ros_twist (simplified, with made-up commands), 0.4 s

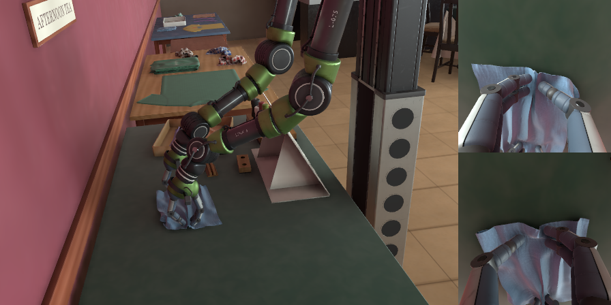R 527 -97 17, -1 0 -100, -100 -7 1, 31, tips 0 -25 145, 12 23 146, -12 23 147. L 510 93 17, -1 -1 -100, 100 7 -1, 11, tips 0 14 144, 12 -13 146, -12 -14 146. Base. Camera 454 1189 743, -7 -90 -42, -99 11 -7

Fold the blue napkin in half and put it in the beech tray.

right_twist: {linear: {x: 0.001, y: 0.000, z: 0.000}, angular: {x: 0.00, y: 0.00, z: 0.00}}
right_gripper: {position: 0.019}
right_thumb: {thumb_x: 0.000, thumb_y: 0.011, thumb_z: 0.000}
right_index: {index_x: 0.000, index_y: -0.013, index_z: 0.000}
right_middle: {middle_x: 0.000, middle_y: -0.012, middle_z: 0.000}
left_twist: {linear: {x: 0.000, y: 0.000, z: 0.000}, angular: {x: 0.00, y: 0.00, z: 0.00}}
left_gripper: {position: 0.000}
left_thumb: {thumb_x: 0.000, thumb_y: -0.010, thumb_z: -0.003}
left_index: {index_x: 0.000, index_y: 0.005, index_z: -0.002}
left_middle: {middle_x: 0.000, middle_y: 0.003, middle_z: -0.002}
cmd_vel: {linear: {x: 0.000, y: 0.000}, angular: {z: 0.000}}
